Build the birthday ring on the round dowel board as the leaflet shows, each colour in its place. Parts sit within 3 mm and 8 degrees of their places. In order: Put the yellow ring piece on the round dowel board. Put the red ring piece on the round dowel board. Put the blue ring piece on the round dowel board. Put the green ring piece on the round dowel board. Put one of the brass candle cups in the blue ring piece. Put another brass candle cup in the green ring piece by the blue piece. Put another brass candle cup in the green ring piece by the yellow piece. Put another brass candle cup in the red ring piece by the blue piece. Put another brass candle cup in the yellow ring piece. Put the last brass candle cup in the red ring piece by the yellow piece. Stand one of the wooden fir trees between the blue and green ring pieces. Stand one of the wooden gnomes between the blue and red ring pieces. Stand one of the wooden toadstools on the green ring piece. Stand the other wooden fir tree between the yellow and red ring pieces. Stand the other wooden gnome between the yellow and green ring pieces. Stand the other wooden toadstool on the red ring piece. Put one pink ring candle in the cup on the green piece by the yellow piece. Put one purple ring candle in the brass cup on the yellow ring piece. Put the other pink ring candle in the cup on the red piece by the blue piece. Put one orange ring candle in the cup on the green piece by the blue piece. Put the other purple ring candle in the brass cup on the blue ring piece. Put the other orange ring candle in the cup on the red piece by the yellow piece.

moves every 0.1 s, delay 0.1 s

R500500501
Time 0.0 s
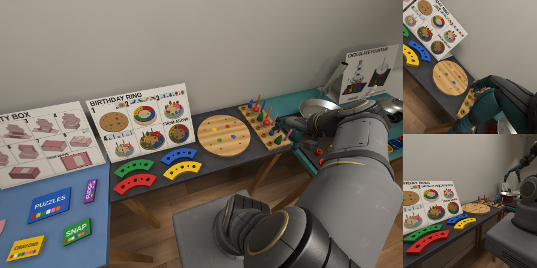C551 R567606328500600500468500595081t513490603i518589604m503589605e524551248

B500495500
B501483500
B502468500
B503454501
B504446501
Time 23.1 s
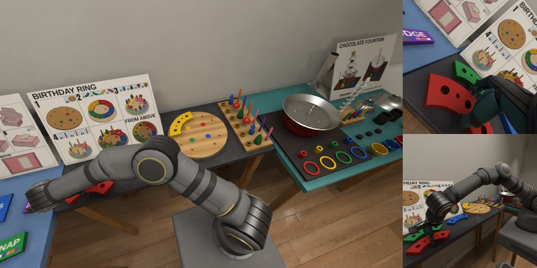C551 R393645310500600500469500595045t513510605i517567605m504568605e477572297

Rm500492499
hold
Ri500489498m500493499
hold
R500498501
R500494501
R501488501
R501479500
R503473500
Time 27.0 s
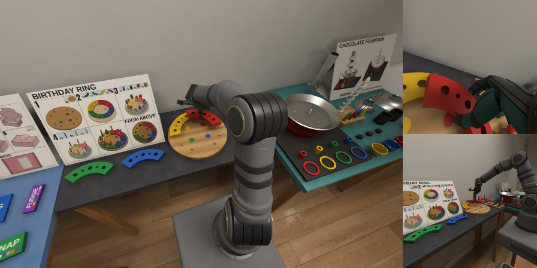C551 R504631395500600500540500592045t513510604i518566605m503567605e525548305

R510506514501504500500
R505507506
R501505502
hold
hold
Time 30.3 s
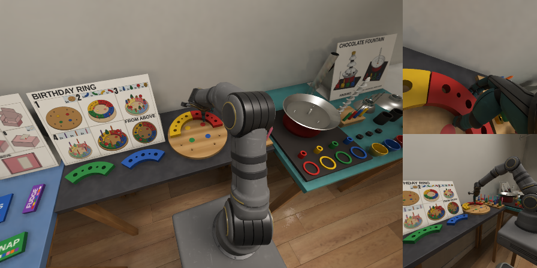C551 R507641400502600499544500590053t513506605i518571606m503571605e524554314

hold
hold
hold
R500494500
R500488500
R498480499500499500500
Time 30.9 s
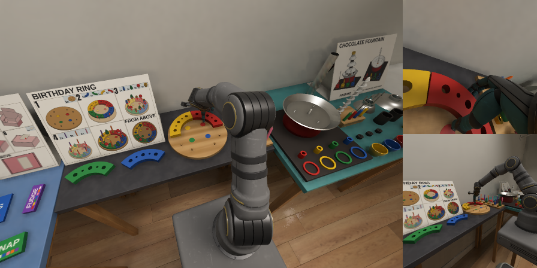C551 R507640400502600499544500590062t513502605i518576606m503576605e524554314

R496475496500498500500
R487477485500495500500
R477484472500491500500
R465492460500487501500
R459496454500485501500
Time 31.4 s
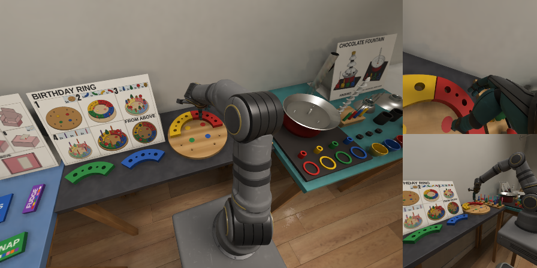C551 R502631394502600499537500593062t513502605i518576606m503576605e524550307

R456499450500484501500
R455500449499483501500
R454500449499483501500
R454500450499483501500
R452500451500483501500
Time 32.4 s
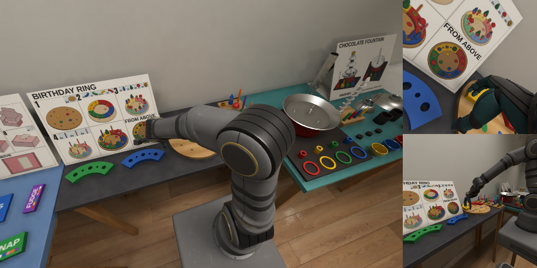C551 R463631355501600501491499600062t513502605i518576606m503576605e519542287

R446506480499485501500
R451508484500487501500
R464515490500491501500
R476522494
R487525498
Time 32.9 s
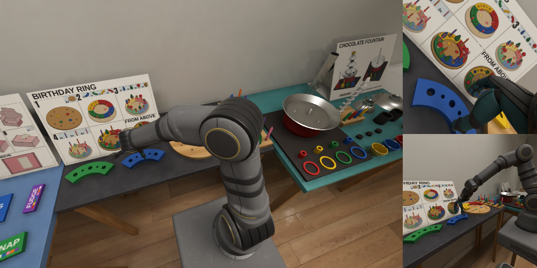C551 R441634345500600500471500596062t513502605i518576606m503576605e513546296

R494523500
R497519501
R499515501
R500510501
hold
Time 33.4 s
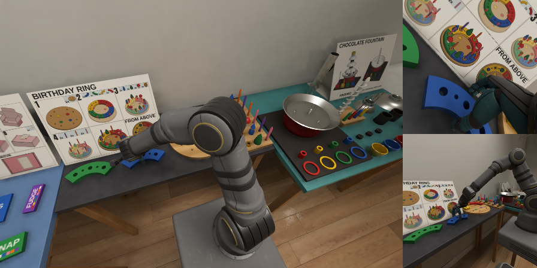C551 R437644345500600500469500595062t513502605i518576606m503576605e508550302

hold
Rt500503500i500499500m500497500
Rt500508500i500493500m500492500
Rt500505500i500498500m500496500
Rt500505500i500497500
Rt501511499i500494499m500497499
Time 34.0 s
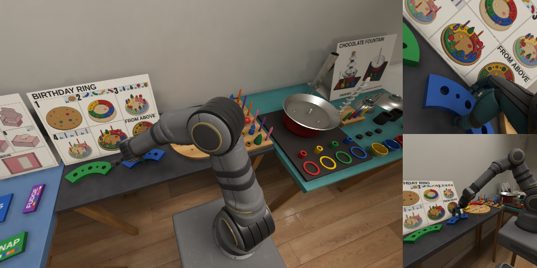C551 R437645345500600500469500595052t513507605i518572606m503571605e507551302

Rt501517498i500489499m500494499
hold
Rt501516498i500489499m500492499
hold
Ri499489499
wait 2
R501495500
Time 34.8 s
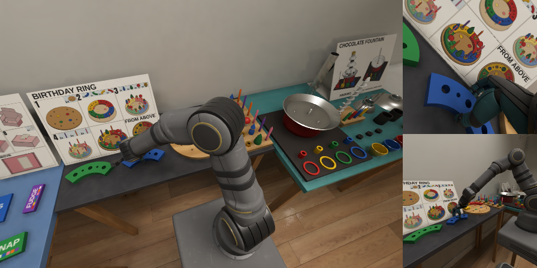C551 R437645345500600500469500595045t513511604i517568605m503569605e507551302

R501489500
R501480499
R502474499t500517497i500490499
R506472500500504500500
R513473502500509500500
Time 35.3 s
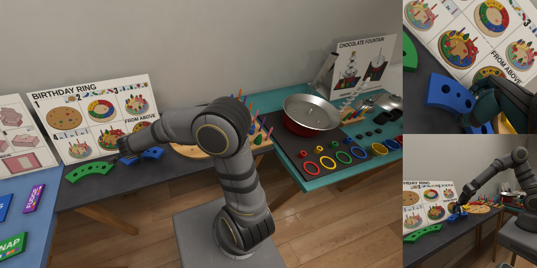C551 R437639344500600500469500595045t513511604i518568605m503569605e509549300

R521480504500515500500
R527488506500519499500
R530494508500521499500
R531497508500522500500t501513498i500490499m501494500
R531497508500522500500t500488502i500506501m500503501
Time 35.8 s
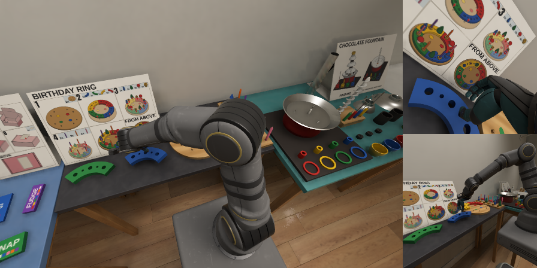C551 R445632346500600500490500599024t513525602i517560604m503563604e513545294

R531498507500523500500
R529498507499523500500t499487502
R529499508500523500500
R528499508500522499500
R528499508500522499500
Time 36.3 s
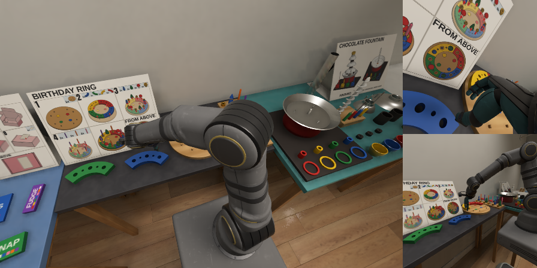C551 R459632350500600500527500596040t513513605i517566605m503566605e515544292

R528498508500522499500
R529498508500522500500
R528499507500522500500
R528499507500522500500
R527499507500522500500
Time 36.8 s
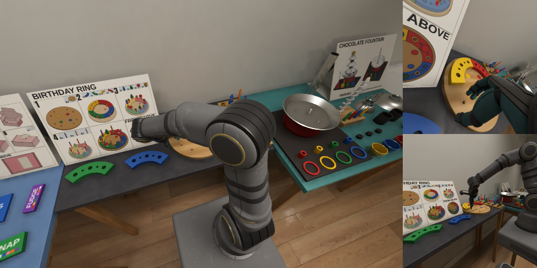C551 R471631353500600500556500583040t513513605i517566605m503566605e516544292

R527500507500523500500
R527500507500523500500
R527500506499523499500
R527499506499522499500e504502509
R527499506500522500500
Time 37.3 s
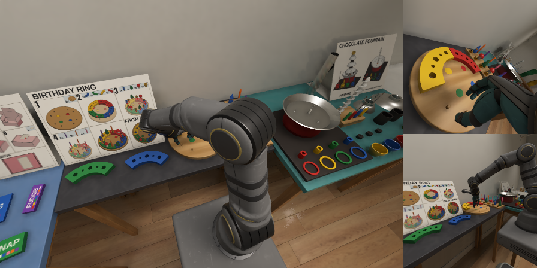C551 R483631355500600500580500559040t513513605i517566605m503566605e516545295

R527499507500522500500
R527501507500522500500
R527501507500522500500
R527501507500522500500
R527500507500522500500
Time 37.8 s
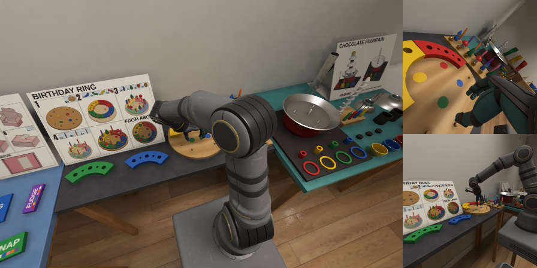C551 R494631358500600500595500530040t513513605i517566605m503566605e517546298

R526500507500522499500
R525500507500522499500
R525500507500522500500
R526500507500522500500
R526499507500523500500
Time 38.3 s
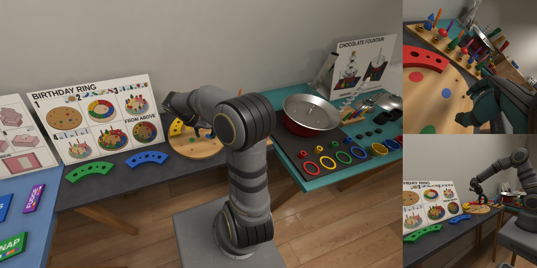C551 R505631361500600500600500498040t513513605i517566605m503566605e519547302

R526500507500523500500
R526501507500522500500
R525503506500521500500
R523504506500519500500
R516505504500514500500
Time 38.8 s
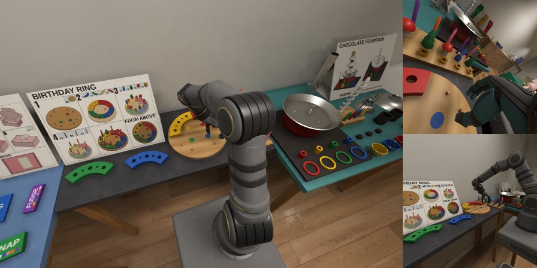C551 R515632363500600500595500468040t513513605i517566605m503566605e520550307

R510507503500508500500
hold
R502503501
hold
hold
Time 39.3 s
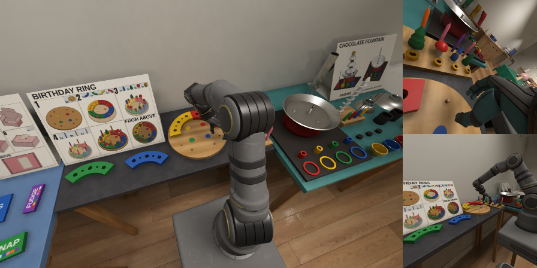C551 R519634364500600500590500456040t513513605i517566605m503566605e521551309

hold
R495500499500496500500
R489499497500492500500t500499500i500501500m500501500
R481499495500485500500
R476499494500481500500t500498500i500502500m500502500
R474499494500478500500
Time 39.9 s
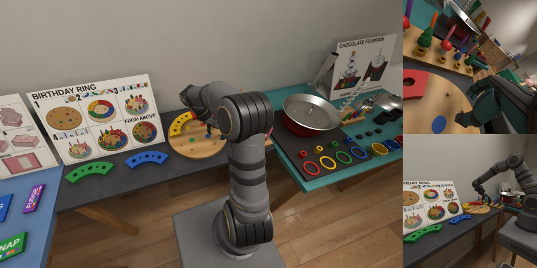C551 R515634363500600500594500466042t513512605i517567605m503567605e520550308

R473499494500478500500t500498500i500502500m500502500
R473498493500477500500e497496491
R472499492499477500500t500498500
R472498493499477500500i500501500m500501500
R472498494500477500500t500498500i500502500m500502500
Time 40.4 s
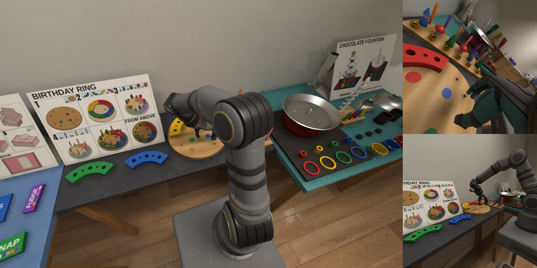C551 R503633360501600500600499499046t513510605i517569605m503569605e518548304

R471498493500477500500
R472498493500477500500t500498500i500502500m500502500
R472497493500477501500
R472498493500477501500i500502500m500502500
R472499493500477501500t500499500i500501500
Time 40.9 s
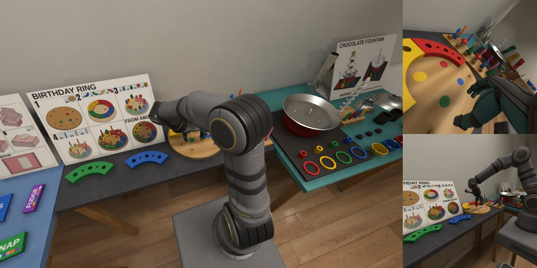C551 R491632357500600500594500533051t512508605i518571605m503571605e517547300

R472500493500477500500t500498500i500501500
R473500493500477500500i500501500
R472500493500477500500t500498500i500502500m500501500
R472500493500477500500
R472500494500477500500m500502500
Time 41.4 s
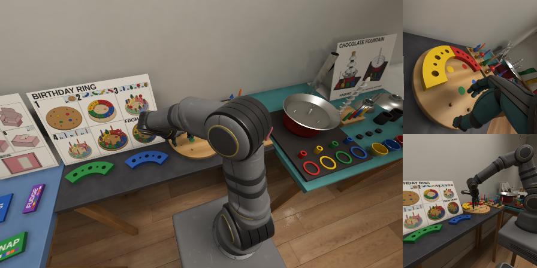C551 R479632354501600500578499563054t512506605i518573605m503573605e515546297

R472500494500477500500t500499500i500501500
R473501494500477501500t500498500i500501500
R473501493500477501500i500501500
R474501493500478501500i500502500m500502501
R474501493500477500500i500501500
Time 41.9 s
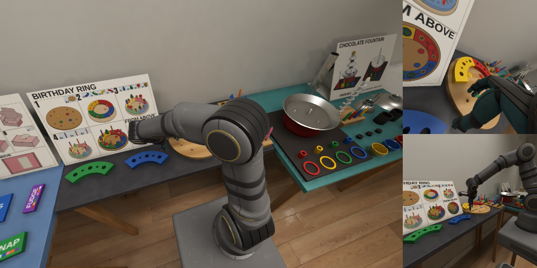C551 R467633351500600500552500586058t512504605i518574605m503574605e514545295

R474501492500477500500t500499500i500501500m500502500
R474502492500477500500i500501500
R473503491500477501500t500498500
R473504491499477500500i500501500
R474504491499477500500i500501500m500501500
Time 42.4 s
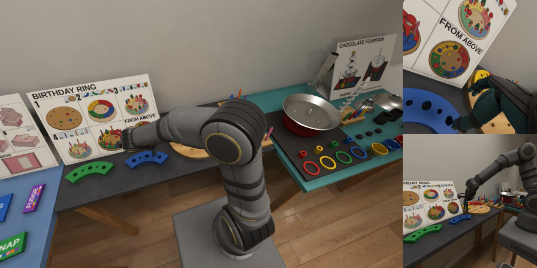C551 R455634347500600500520499598061t512503605i518576605m503576605e513545294

R474503492500477500500i500501500
R474504492500478501500t500499500i500501500e499502506
R477510493500481501500
R482518495500486501500
R489522497
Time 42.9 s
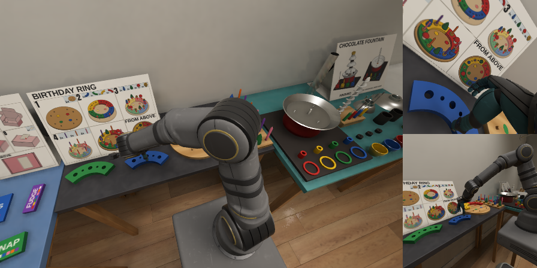C551 R444637344500600500488500599063t512501605i518577606m503577605e512546296

R495522498
R499518499500499500500
R501514500
R501509501
hold
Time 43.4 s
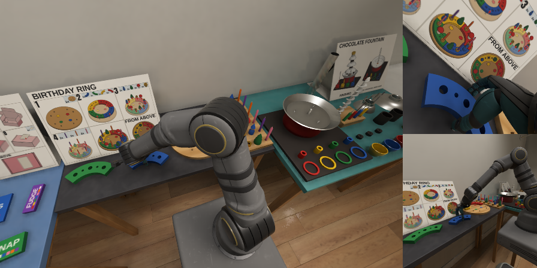C551 R442645343501600500483500599063t512501605i518577606m503577605e508549300

hold
Rt500502500i500498500m500497500
Rt500504500i500496500m500495500
Ri500496500
Rt500504500i500496500m500495500
Rt500504500i500496500m500495500
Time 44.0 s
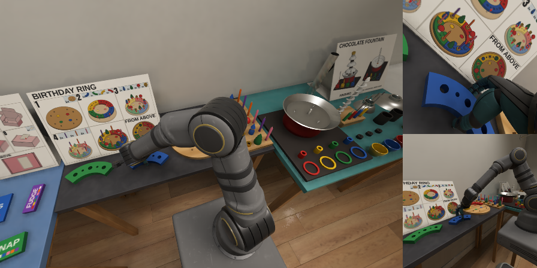C551 R442646343500600500483500599057t513504605i518574606m503573605e508550301

Rt500504500i500496500m500495500
Rt500504500i500496500m500495500
Rt500504500i500495500m500495500
Rt500499500i500495500m501500500
Rt500501500i500499500m500499500
Rt500509499i500496499m500497499
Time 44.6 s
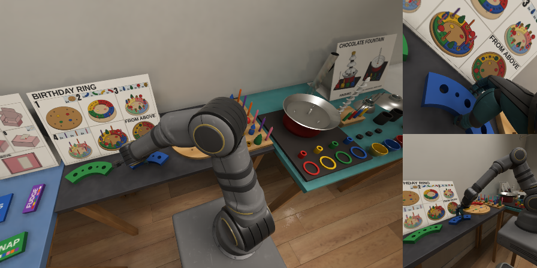C551 R442646343500600500483500599048t513507605i518567606m503568605e508550301

Rt501518498i500491499m500494499
Rt501522497i500488498m500493498
hold
Rt501522496i499486497m500491498
R500496500
R500493500i499486498
R500489500
R501488500
R501488501
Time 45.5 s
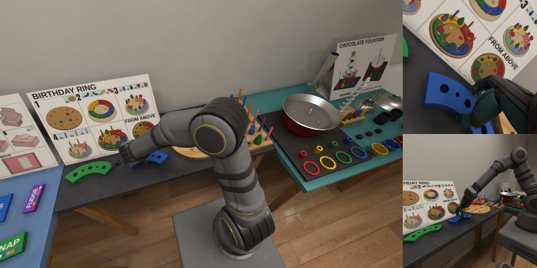C551 R442644343500600500483500599044t513510604i517567605m503567605e509549300

R501491501
R501494501
hold
hold
hold
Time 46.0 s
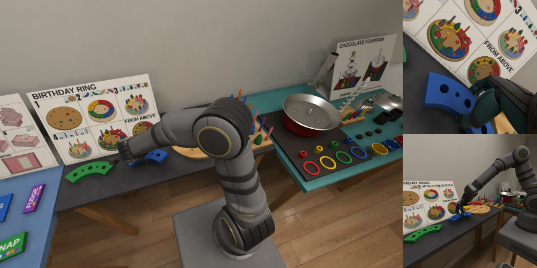C551 R442641343500600500483500599044t513510604i517567605m503567605e510548298

R500495500
R501490500
R502482500
R505477500499502500500
R512477503500508500500
